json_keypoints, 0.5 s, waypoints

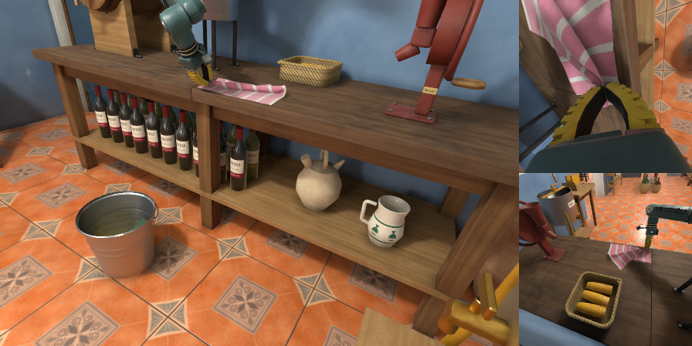R 81 67 724, -30 49 -82, 43 -70 -58, 1. Base. Camera 1064 -292 980, -73 45 -51, 49 87 7
{"arm": {"points": [116.8, 7.4, 822.1, 76.5, 74.0, 730.2, 85.5, 59.2, 718.0]}, "base": [0.0, 0.0, 0.000]}

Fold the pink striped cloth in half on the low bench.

{"arm": {"points": [120.1, 2.5, 818.0, 75.9, 72.9, 730.6, 86.3, 56.2, 715.5]}, "base": [-0.2, 0.0, -0.001]}
